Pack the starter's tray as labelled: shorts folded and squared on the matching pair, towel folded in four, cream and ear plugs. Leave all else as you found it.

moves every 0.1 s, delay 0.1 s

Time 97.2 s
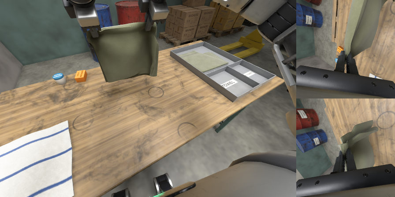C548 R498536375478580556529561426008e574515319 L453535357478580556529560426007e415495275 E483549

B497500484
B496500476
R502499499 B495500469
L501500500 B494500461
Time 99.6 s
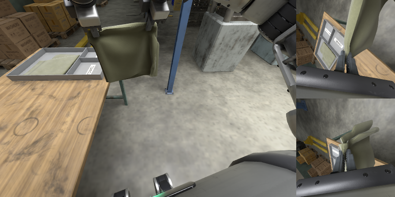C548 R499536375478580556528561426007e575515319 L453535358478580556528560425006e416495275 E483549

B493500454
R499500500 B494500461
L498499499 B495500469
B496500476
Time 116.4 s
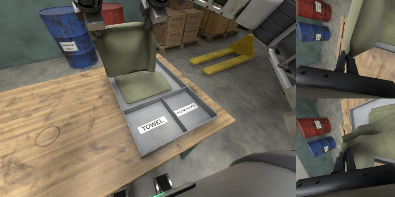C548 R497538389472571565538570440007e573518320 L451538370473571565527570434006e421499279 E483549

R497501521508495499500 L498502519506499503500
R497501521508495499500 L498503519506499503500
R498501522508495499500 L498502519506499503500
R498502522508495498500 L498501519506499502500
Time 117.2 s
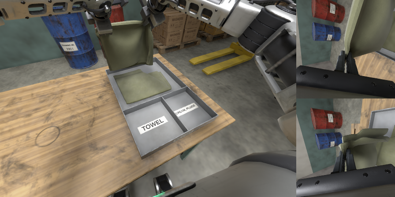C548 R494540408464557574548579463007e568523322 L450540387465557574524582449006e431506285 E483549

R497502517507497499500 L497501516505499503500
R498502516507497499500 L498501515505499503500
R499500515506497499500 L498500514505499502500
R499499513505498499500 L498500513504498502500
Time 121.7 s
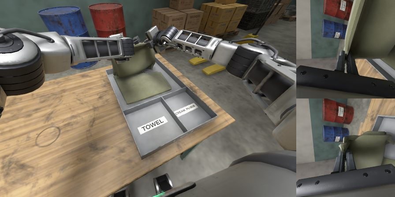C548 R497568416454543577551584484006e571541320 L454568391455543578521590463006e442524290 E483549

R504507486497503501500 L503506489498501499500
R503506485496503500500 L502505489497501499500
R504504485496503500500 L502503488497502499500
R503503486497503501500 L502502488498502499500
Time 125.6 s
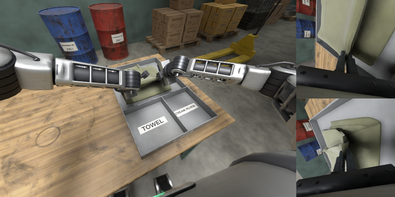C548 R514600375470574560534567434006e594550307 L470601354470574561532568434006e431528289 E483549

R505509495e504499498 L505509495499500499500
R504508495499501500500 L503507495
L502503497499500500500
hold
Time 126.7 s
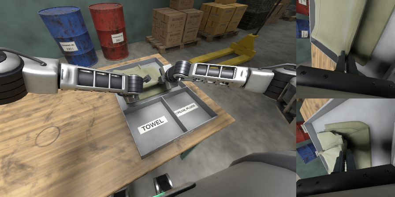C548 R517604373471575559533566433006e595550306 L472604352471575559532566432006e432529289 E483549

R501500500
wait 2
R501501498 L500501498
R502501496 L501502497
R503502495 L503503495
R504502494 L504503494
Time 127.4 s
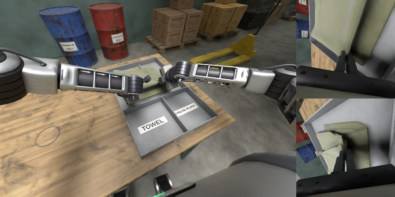C548 R517604372471575559533566433006e596550306 L472604352471575559532566432006e432529289 E483549

R504503494 L504503494
R504503494 L504503493
R504503494 L505504493
R505503494 L505504493
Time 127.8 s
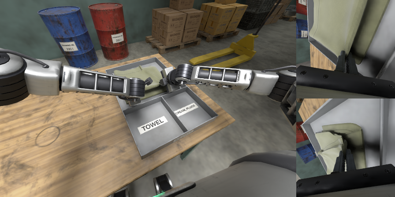C548 R519605370471575559533566433006e598551304 L474605349471575559532566432006e433530289 E483549

R505503494 L504503494
R504503494 L504503494
R503502495499501500500 L503503495
R502502496 L502502497
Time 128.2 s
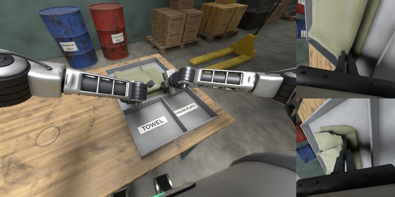C548 R520607367471575560533566433006e600551303 L476607346471575560532566432006e434531289 E483549

R501501497 L501501498
R501500498500500500500
R501500499
L500501500
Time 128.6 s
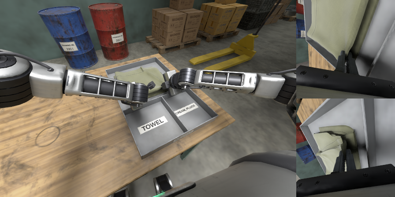C548 R521607367471575560532566432006e600551302 L476607346471575560532566432006e434531289 E483549

hold
R500500500500500500503 L500501500500500500503
hold
R500500500500500500510 L500500500500500500510
L500499500
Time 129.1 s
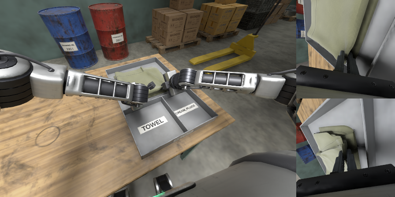C548 R521607366471575560532566432019e600551302 L476607346471575560532566432019e434531289 E483549

R500499500500500500509 L500498499500500500509
hold
R501499499500500500503 L500499499500500500503
R501499498 L500498499
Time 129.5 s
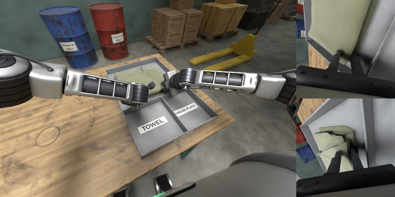C548 R521607366471575560532566432031e600551302 L477607345471575560532566432031e434531289 E483549

R502498497 L501497497
R503496495 L502496495
R504494493 L503495493
R504493493 L504494493
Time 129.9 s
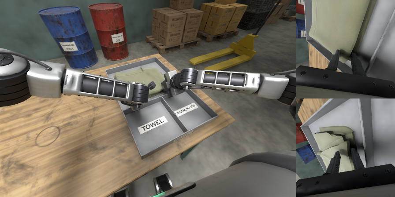C548 R522605365471575560532566432031e602550301 L477605344471575560532566432031e433530289 E483549

R504493493500500500504 L505492493500500500504
R503490493e503498497 L505490492e502490500
R504487493500500500503e507490497 L505487492500500500503
R505484493 L504483491
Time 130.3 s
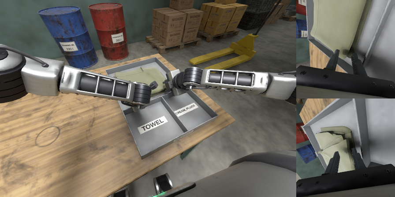C548 R524601361471575560532566432038e605547299 L479601340471575560532566432038e434526289 E483549

R505482493 L504481492
R503481493 L503481494
R502480495499500499504 L503481496499500500504
R502483495496500499500 L501482498496501499500
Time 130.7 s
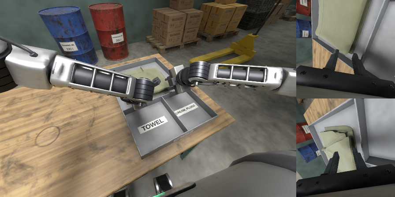C548 R525593358471575560532566432042e607543298 L481593337471575560532566432042e433521289 E483549

R502484495494501498500 L500484498494501497500
R501485495493501497500 L499484498494501497500
R499484495493501497503 L497485497493502498503
R499484496494502497500 L495485496493502497500
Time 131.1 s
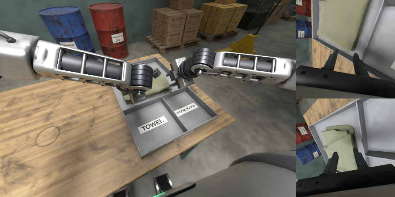C548 R526586356474581553533559426045e606540299 L481586336475581554533559426045e429516287 E483549

R498485495493502497500 L494484495493501497500
R497485495493501498500 L492484494493501498500
R498484495493501498503 L492484494493501498503
R497483494493501497500 L491484494493501497500
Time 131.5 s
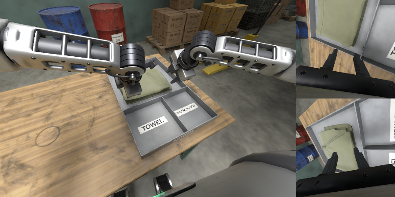C548 R525579354479587545534550420048e603538303 L478579334479587545533550420048e423513285 E483549

R495483493493502497500 L489484493493501497500
R495484492493502497500 L488484493493501497500
R495484492494501497503e489490510 L488485493493502497503
R495483493494501497500 L486484493494502498500
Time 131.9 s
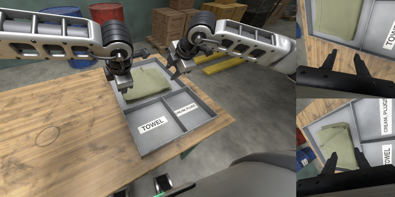C548 R523572351484592536534540415051e599535307 L473572331484592536534539415051e416510281 E483549

R495483492493501497500 L484483492494501498500
R494485493493502497500 L484484491493501497500
R493485493493502498503 L485485490493501497503
R492485492493501498500 L483485490493501498500
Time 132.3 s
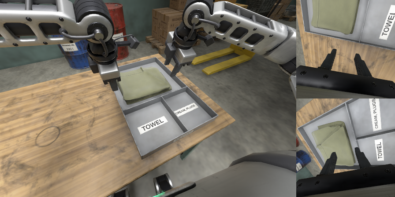C548 R521565348488596527533529410054e593532312 L466565327489596527533529410054e408508277 E483549

R492485491493501497500 L481484491493501498500
R492485492493501497500 L479484492493501497500
R490484493493501497503 L477484492493501497503
R489483492493502497500e483484508 L476485491493501498500e492499493
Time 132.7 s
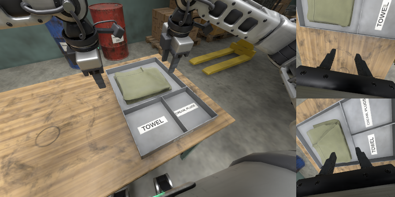C548 R518558344492598517533518407057e586528316 L458558323493598517533518407057e402507271 E483549

R489483492494502497500e485478506 L475486490493502498500e486497486
R489484492494501498500e484478505 L474485490493502497500
R488484491493501498503e484479504 L473483491493501497503
R488484491493502497500e483478503 L473483490493501498500
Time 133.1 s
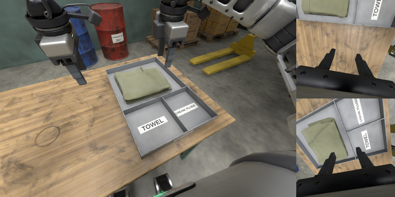C548 R512551340497600507531508405060e579519318 L447551319498600507531507405060e395506265 E483549

R489485492494501497500e485480502 L476485490494501498500
R493491495 L487491494
R498498499499500500500 L497498498499500500500
L501501500
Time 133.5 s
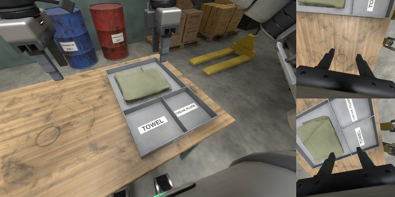C548 R509546338500600500530500405060e575514319 L439546316500600501530500405060e393505262 E483549

hold
hold
B499500504
B499500510
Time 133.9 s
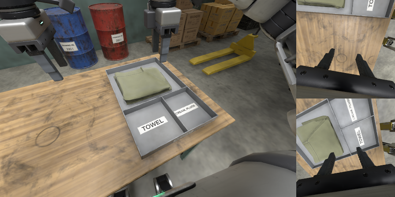C548 R509546338500600500530500405060e575514319 L439546315500600500530500405060e392505261 E483549

B498500516
B497500522
B496500527
B495500533
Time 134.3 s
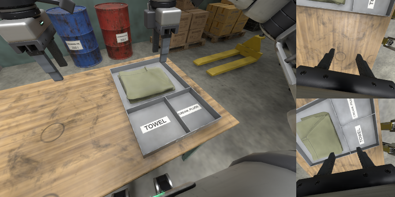C548 R509546338500600500530500405060e574514319 L439546316500600500530500405060e392505260 E483549

R499500500 L499500500 B495500539
B494500545
B493499550
B493499554
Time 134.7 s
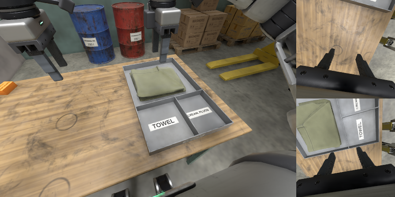C548 R509546338500600500530500405060e573514320 L439546316500600500530500405060e392505259 E483549

B492500558
R499500500 B491500563
L499500499 B491499567
B491499571
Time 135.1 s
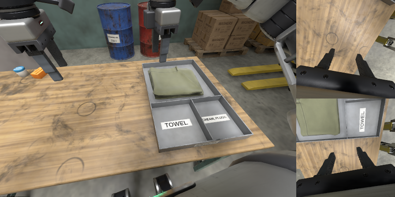C548 R508546338500600500530500405060e572514320 L439546316500600500530500405060e392505258 E483549

B490499574
B489500577
B489500579
B489499581
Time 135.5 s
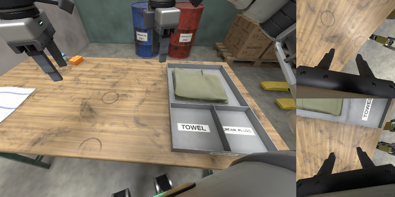C548 R508546338500600500530500405060e571514320 L439546315500600500530500405060e391505257 E483549

L500500500 B489499582
B489499584
B489499585
B488499585
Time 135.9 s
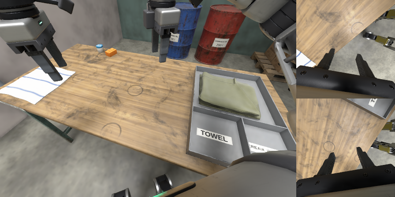C548 R508546338500600500530500405060e571514321 L439546315500600500530500405060e391505257 E483549

R500500500 B488499585
B489499584
B489499583
B489499582
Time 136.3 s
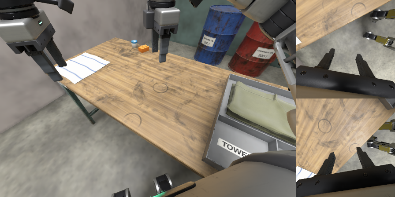C548 R508546338500600500530500405060e571514320 L439546315500600500530500405060e391505257 E483549

B489499580
B489499577
B490500575
B491500572
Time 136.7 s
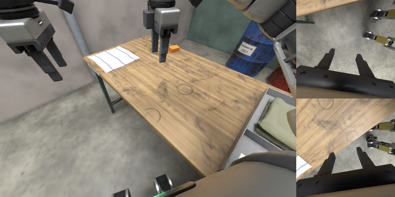C548 R508546338500600500530500405060e572514320 L439546315500600500530500405060e391505258 E483549

B491499569
B491499565
B491500560
R501500500 B492500556
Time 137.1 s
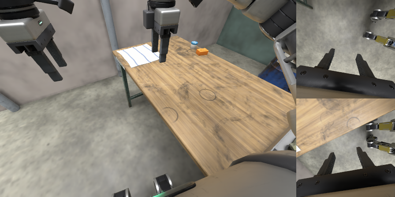C548 R508546338500600500530500405060e572514320 L439546315500600500530500405060e391505259 E483549

B493500551
L501500501 B494499546
B495499541
B495500536
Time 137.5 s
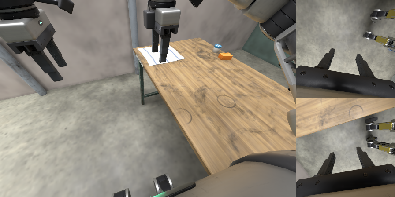C548 R509546338500600500530500405060e573514320 L439546316500600500530500405060e392505260 E483549

B496500530
B497500524
R501500500 L501500500 B498500518
L501500501 B498500512
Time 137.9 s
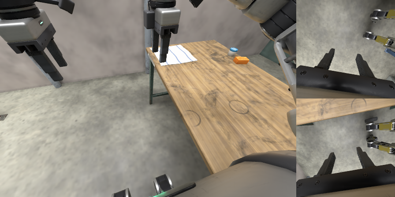C548 R509546338500600500530500405060e574514319 L439546316500600500530500405060e392505261 E483549

R501500500 B499500506
B502500502
B507500500
B514500500
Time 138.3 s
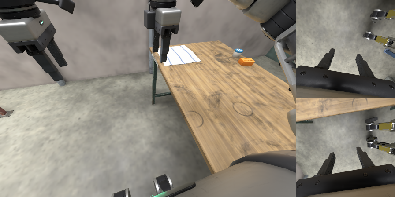C548 R509546338500600500530500405060e575514319 L439546316500600500530500405060e392505263 E483549

B521500500
B528500500
B535500501
B541500501
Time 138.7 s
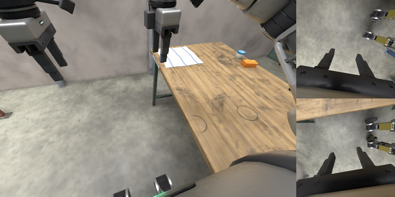C548 R509546338500600500530500405060e574514321 L439546316500600500530500405060e392505264 E483549

B546500501
B551500500
B556500500
B560500501
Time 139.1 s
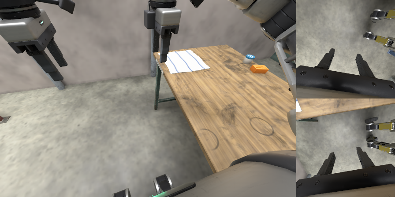C548 R509546338500600500530500405060e574514322 L439546316500600500530500405060e392505265 E483549

B564500501
L500500500 B567500501
B569500501
B570500501
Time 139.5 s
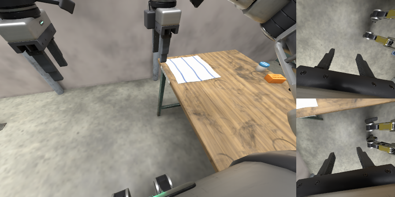C548 R509546338500600500530500405060e574514322 L439546316500600500530500405060e391505265 E483549

B571500500
B572500500
B572500501
B571500501
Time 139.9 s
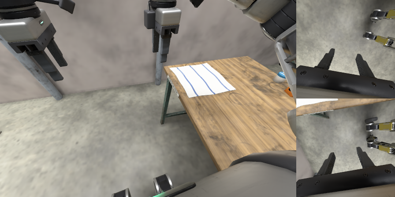C548 R509546338500600500530500405060e574514323 L439546316500600500530500405060e391505265 E483549

B569500501
B566500501
B563500501
B559500500
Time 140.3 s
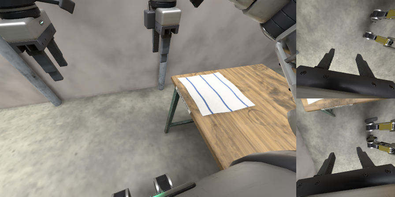C548 R509546338500600500530500405060e574514322 L439546316500600500530500405060e392505265 E483549

B555500500
B550500501
B544500501
B539500500
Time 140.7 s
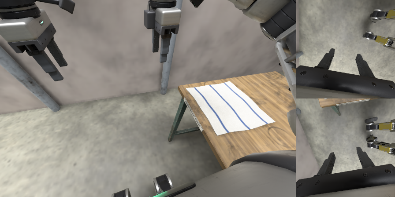C548 R509546338500600500530500405060e574514321 L439546316500600500530500405060e392505264 E483549

B533500500
B526500500
B519500500
B513500500
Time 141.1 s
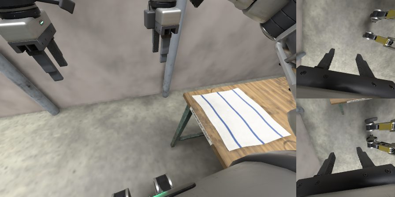C549 R509546338500600500530500405060e575514319 L439546316500600500530500405060e392505262 E483549

hold
hold
hold
hold
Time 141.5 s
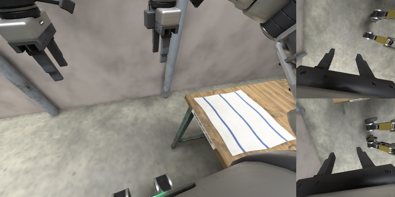C548 R509546338500600500530500405060e575514319 L439546316500600500530500405060e393505262 E483549

hold
hold
hold
B500500499
B501500495
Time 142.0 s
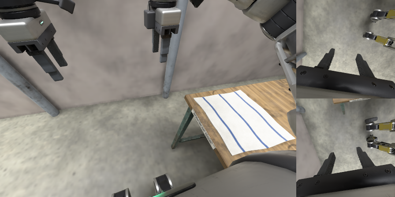C548 R509546338500600500530500405060e575514319 L439546316500600500530500405060e393505262 E483549

B501500488
B502500480
L501500500 B503500472
R501500500 B505500465
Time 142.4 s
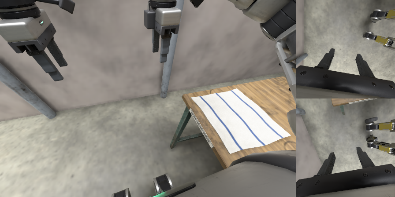C548 R509546338500600500530500405060e576514318 L439546316500600500530500405060e393505263 E483549

B506500459
L501500501 B506500453
B506499447
B507499442
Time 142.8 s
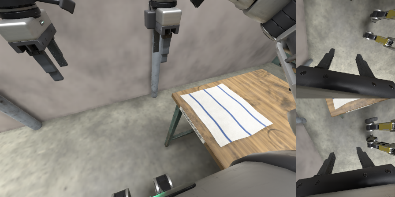C548 R509546338500600500530500405060e577514317 L439546316500600500530500405060e394505265 E483549

R501500500 B508500437
B508500432
B509499427
R501500500 B509499424
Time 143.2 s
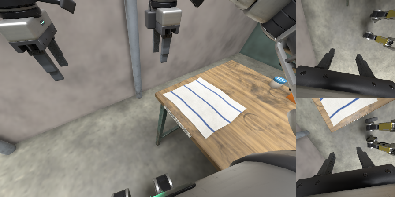C548 R509546338500600500530500405060e578514317 L439546316500600500530500405060e394505266 E483549

B510499421
L500500500 B510499419
B510500418
B510500417
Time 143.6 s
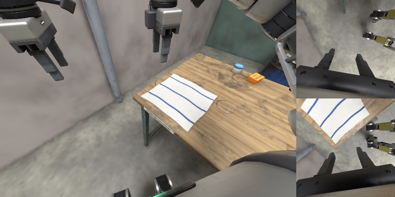C548 R509546338500600500530500405060e578514317 L439546316500600500530500405060e394505266 E483549

B510499417
B510499417
B510499418
B510499420
